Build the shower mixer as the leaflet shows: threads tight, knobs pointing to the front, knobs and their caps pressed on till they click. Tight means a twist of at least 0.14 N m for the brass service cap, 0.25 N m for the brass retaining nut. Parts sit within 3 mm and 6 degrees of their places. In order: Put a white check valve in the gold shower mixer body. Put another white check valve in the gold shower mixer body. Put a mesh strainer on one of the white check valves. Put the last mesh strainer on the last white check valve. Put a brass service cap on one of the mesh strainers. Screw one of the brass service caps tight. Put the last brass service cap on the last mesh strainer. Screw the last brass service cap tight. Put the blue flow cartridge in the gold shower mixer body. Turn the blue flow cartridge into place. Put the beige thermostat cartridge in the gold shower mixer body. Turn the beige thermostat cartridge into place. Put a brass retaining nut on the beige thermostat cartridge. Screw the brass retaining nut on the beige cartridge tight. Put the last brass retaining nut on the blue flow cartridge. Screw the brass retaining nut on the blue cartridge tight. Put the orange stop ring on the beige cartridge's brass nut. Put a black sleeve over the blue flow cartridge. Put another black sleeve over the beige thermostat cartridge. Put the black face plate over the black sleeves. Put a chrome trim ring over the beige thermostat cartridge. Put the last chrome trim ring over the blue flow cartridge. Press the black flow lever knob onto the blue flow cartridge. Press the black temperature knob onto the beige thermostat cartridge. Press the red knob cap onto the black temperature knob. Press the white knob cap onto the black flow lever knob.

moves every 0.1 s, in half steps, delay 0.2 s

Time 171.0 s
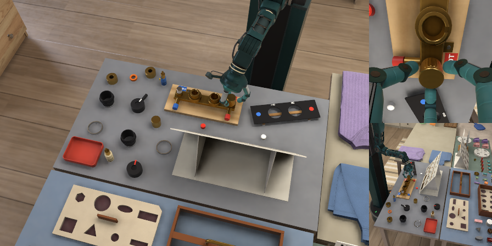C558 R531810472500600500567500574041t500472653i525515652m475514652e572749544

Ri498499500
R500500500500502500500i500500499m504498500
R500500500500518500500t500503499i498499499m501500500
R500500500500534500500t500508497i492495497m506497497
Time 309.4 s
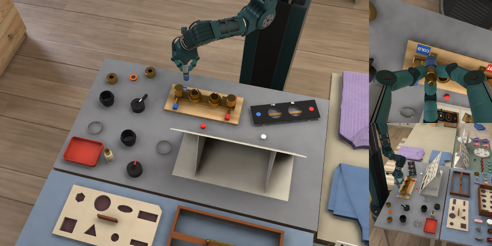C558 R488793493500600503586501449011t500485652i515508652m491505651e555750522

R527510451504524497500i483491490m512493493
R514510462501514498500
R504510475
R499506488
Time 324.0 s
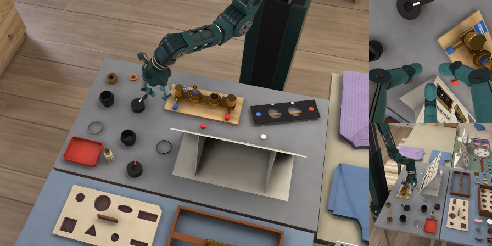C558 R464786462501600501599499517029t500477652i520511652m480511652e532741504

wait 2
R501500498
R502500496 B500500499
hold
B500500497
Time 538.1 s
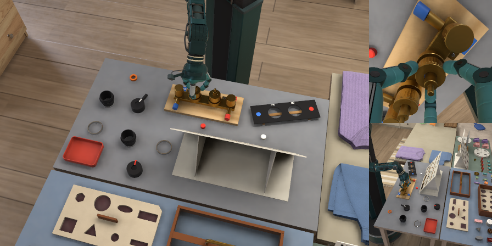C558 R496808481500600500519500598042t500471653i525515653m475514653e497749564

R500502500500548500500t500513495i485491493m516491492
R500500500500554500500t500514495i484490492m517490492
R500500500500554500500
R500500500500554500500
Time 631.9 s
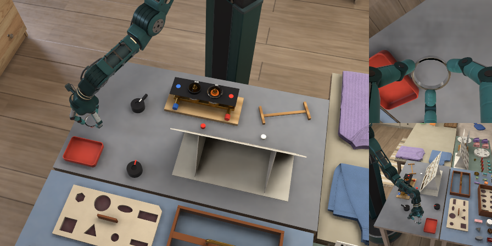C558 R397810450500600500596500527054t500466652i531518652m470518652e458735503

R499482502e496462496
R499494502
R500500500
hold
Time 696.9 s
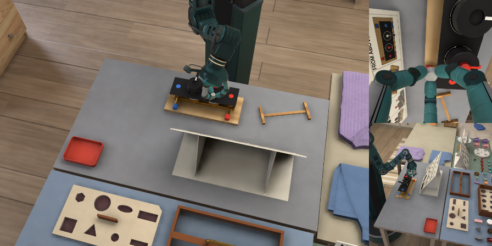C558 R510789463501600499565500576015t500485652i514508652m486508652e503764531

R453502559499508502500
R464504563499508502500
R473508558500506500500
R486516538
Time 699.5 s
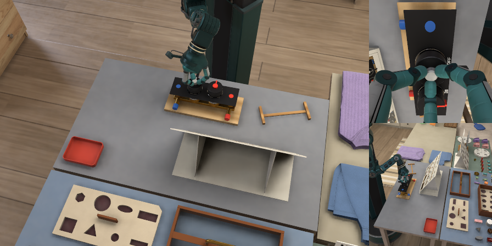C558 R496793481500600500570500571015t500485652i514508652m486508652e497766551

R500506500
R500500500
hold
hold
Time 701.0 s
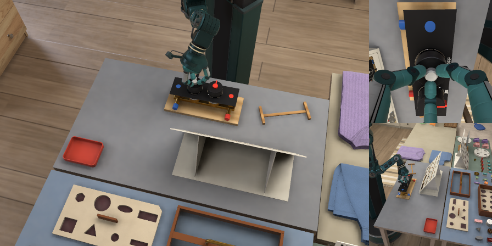C558 R496793481500600500570500571019t500483652i516509652m484509652e497766551

Ri503502500m499501500
Rt500499500
hold
Ri499500500
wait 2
R500496500
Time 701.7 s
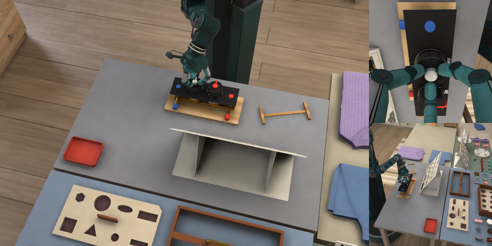C558 R496793481500600500570500571025t500481652i519511652m482510652e497766551

R500492500
R500488500t500499500
R502486501t500498500
R504486502i501500500m499500500
R504488500i501500501
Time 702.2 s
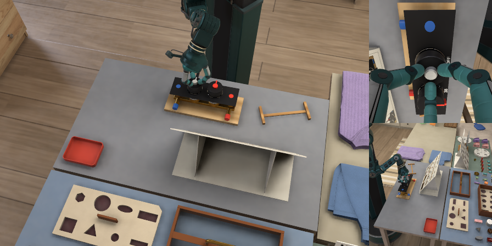C558 R496792481500600500570500571024t500480652i518510652m482510652e497766551

hold
hold
hold
Rt500504501i495497500m503498501
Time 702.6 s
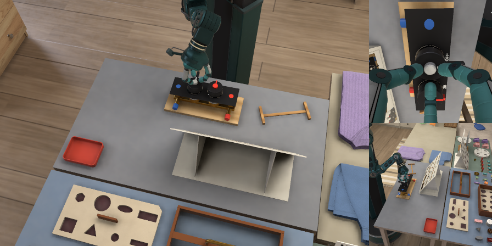C558 R496790481500600500570500571027t500479652i519511653m481511652e497766549

hold
Rt500504500m504498500
Rt500506500i495497500m505497500
Ri495497500m505497500
Rt500505500i495497500m505497500
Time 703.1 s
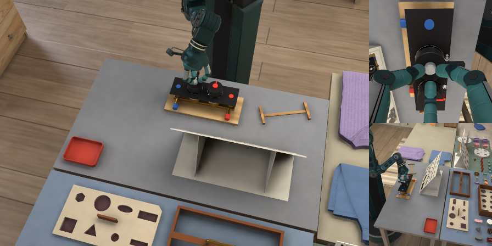C558 R496790481500600500570500571019t500482653i515508653m484509653e497766549

Rt500505500i495497500m505497500
Rt500505500i495497500m505497500
Rt500505500i495497500m505497500
Rt500505499i496497499m505497499
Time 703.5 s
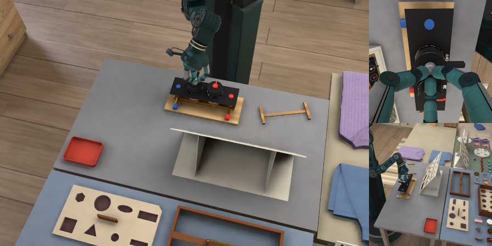C558 R496790481500600500570500571007t500489653i509505653m489506653e497766549

Rt500505497i493496496m506496496
Rt500511494i485492491m514492491
Rt500516491i479488485m520488486
Rt500517491i478487484m521488485
Rt500517491
R497500501
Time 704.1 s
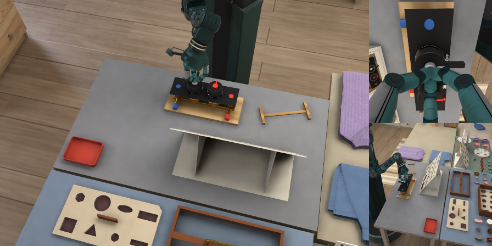C558 R496790481500600500570500571000t500493652i506503653m494503652e497766549

R497502501t500516490
R497504501
hold
R500504500
R500504500
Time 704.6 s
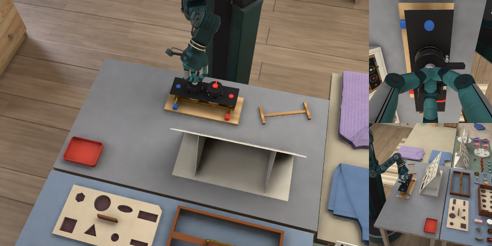C558 R496790481500600500570500571000t500494652i506503653m494503652e497766550

R501504503
R502506501
R500508500
R500510500
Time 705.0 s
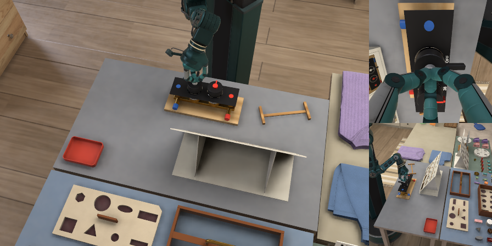C558 R496791481500600500570500571000t500494652i505503653m494503652e497766550

R500500500
hold
hold
hold
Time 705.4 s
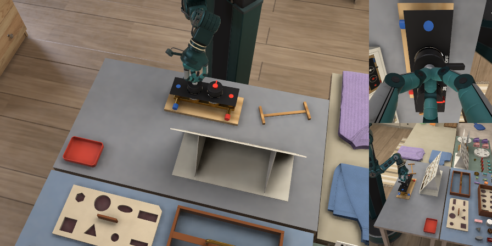C558 R496791482500600500570500571000t500494652i506503653m494503652e497766550

hold
hold
hold
R501502498
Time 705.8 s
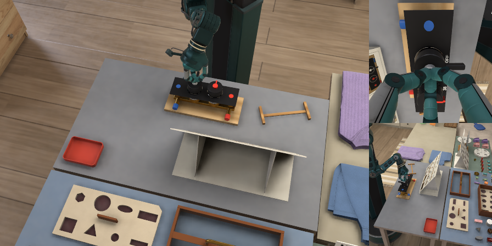C558 R496791481500600500570500571000t500494652i506503653m494503652e497766550

R500504500
R500506500
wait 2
R501508498
R501510498
hold
R501512498
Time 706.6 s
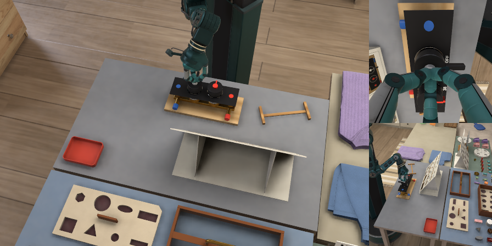C558 R496791481500600500570500571000t500494652i505503653m494503652e497766550

hold
R499500497
R501500498
R501502498
hold
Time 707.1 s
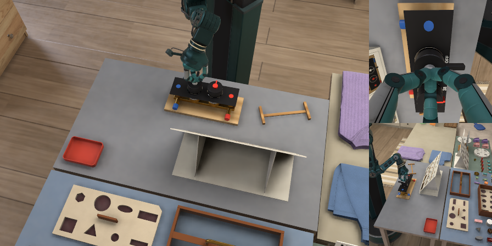C558 R496791481500600500570500571000t500493652i505503653m494503652e497766550

hold
hold
R500500500
R500498500t500516491
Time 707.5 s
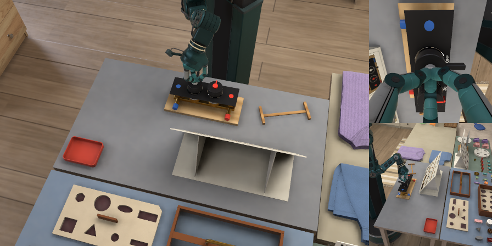C558 R496791481500600500570500571000t500494652i505503653m494503652e497766550

Rt500509494i486492490m513493491
R500498500t500495498i501501496m499501497
R500498500t500486500i512507499m488507500
Rt500486501i513507500m488507501
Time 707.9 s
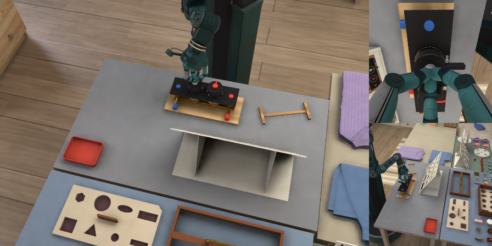C558 R496791481500600500570500571000t500493652i506503653m494504652e497766550

hold
hold
hold
hold
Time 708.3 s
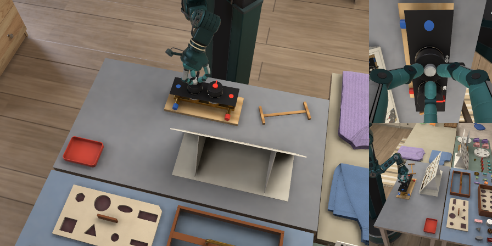C558 R496790481500600500570500571025t500479652i518510652m483510652e497766550

hold
R500502500
R501506498
R501508498
R500506500
R499506502
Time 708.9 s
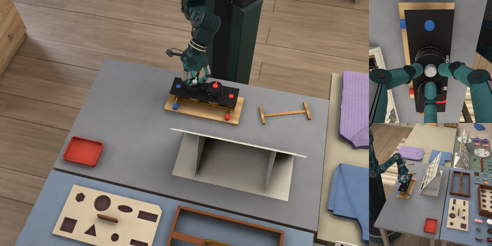C558 R496791481500600500570500571026t500478653i519511652m482511653e497766550

R499506502
R500506500
hold
R500504500
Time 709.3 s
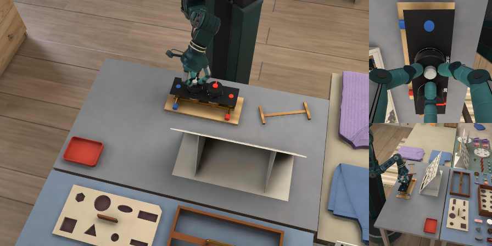C558 R496792481500600500570500571026t500478653i519511652m482511653e497766551

R500506500
R500506500
R500506500
hold
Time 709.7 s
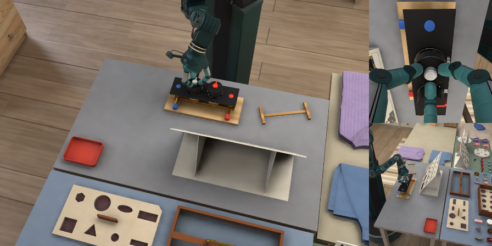C558 R496793481500600500570500571026t500478653i519511652m482510653e497766551

R500500500m499501500
hold
hold
hold
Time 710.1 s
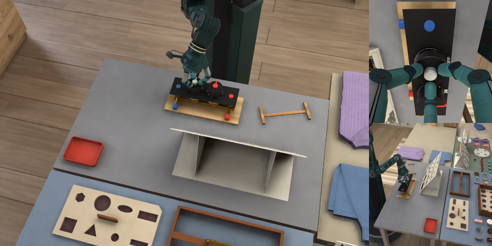C558 R496793481500600500570500571027t500478652i519511652m482511652e497766551

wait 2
Rt500503500i498499500m503498500
Rt500505500i496498500m504498500
Rt500505500
Rt500505500i496498500m504497500
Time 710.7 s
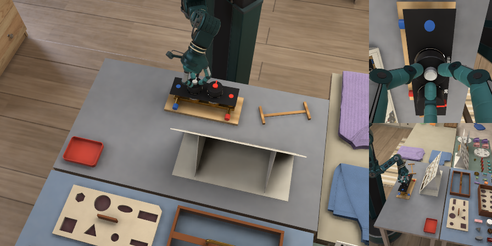C558 R496793481500600500570500571025t500480653i518510652m482510652e497766551

Rt500505500i496498500m504497500
Rt500500499i499500500m504497500
Rt500503499i497498499m503498499
Rt500506497i492496496m507496496
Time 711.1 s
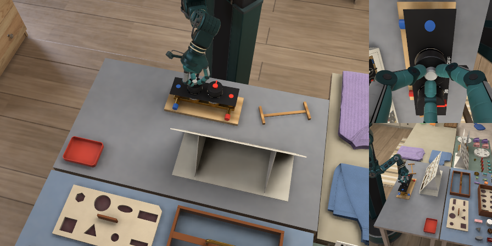C558 R496793481500600500570500571017t500484653i515509653m486508653e497766551

Rt500510495i488493493m511494493
R499500502t500511495i487492493m512493493
Ri488493493
hold
R499498502
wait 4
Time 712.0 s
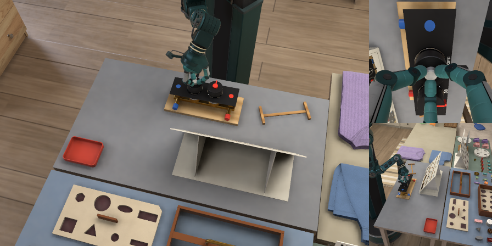C558 R496793481500600500570500571014t500485652i514508652m487508652e497766551

hold
hold
hold
hold
hold
hold
R500498500
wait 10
R499496502
hold
hold
Rt500502499i498498499m503498498
Ri498498499
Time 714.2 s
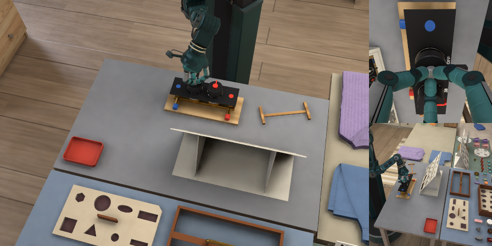C558 R496792481500600500570500571008t500488651i511506650m489506651e497766551

Ri497498499
R502502501i498498499
Rt500501499i498498499
R500500500t500501500i499499500m501499500
R499496502t500499500i501500500m499500500
R499490502t500499500i501501500m498501500
R498484499t500500499i500500499m499500500
R495474497t500496501i504502501m497502501
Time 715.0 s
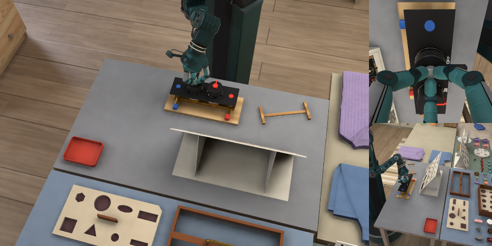C558 R496792481500600500570500571009t500487651i511506651m489506651e497766551

R490470497t500495501i505503501m496502501
R484472496t500489502i510506502m491505502
R476476495t500496501i505503501m496502501
R465484494500502500500t500493501i507504501m493504501
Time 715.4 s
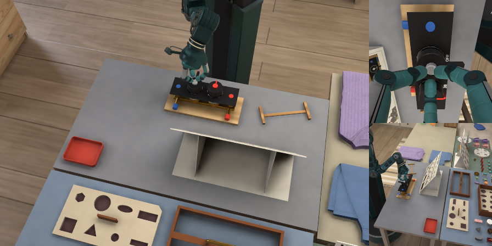C558 R495787481500600500570500571015t500484652i514508651m487508651e497766548

R457492492t500498500i503502500m497502500
R451498491t500492500i507504500m493504500
R447498489499502502500t500498500i502501500m498501500
R445498488t500494500i506503500m494503500
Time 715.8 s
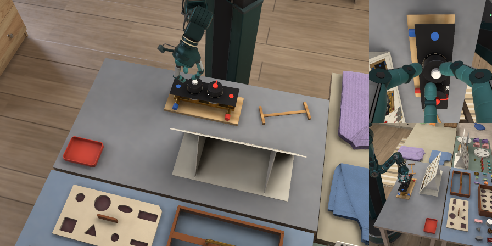C558 R488784480500600500571500571032t500476653i522512652m480512653e498766545

R448498487t500498500i502501500m497501500
R450498488500502500500t500492500i507504500m493504500
R450496488t500498500i502501500m498501500
R449498490t500493500i506503500m494503500
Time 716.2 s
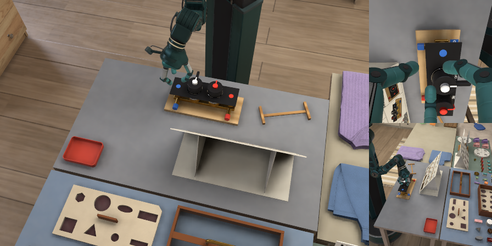C558 R477784477500600500571500570043t500471653i526515652m475515652e497766542

R448500487t500498500i502501500m498501500
R451500491501502503500t500493500i507504500m493504500
R454498493t500498500i502501500m498501500
R465498494t500493500i506504500m494504500
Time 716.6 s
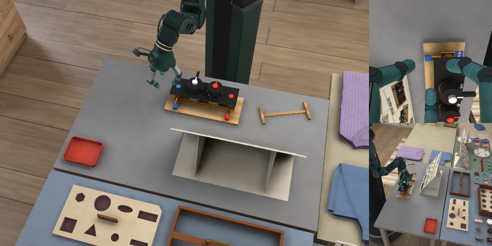C558 R467783475500600500572500569054t500465653i531518652m470517653e495766537

R478498496t500490500i509505500m491505500
R490498497t500485500i513508500m486508500
Rt500483500i516509500m484509500
Rt500482500i516509500m484509500
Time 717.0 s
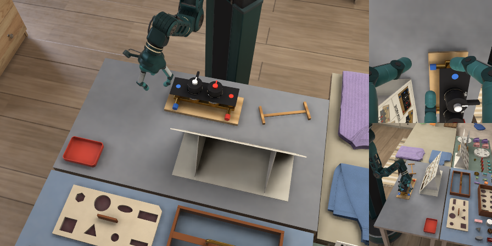C558 R459783473500600500573500569068t500458653i537521652m464521653e492765534

Rt500482500i516510500m484509500
Rt500482500i516509500m484509500
Rt500482499i516509499m484509499
R500502500t500486499i512507499m487508499
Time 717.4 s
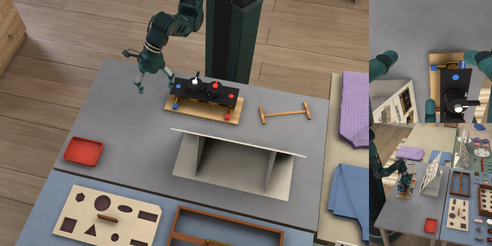C558 R459783473499600500573500569111t500436653i556532653m445532653e492765534

hold
Rt500496500i503502500
hold
hold
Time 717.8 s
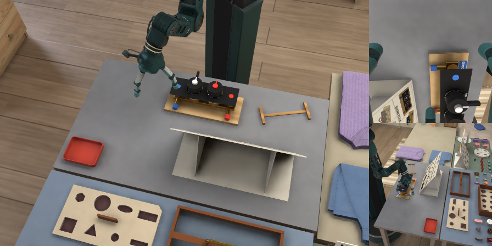C558 R459783473499600500573500569148t500417652i572542652m428542652e492765534

hold
hold
hold
hold
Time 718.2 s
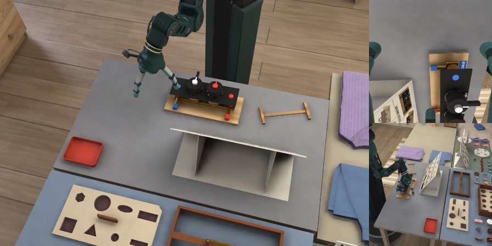C558 R459783473499600500573500569148t500415652i573542652m427542652e492765534

hold
hold
hold
hold
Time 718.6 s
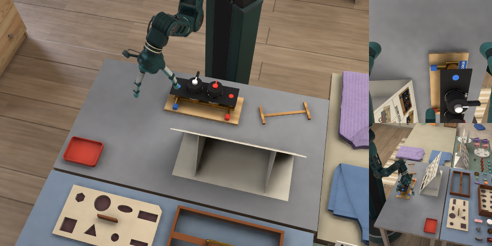C558 R459783473499600500573500569148t500415652i573542652m427542652e492765534

done
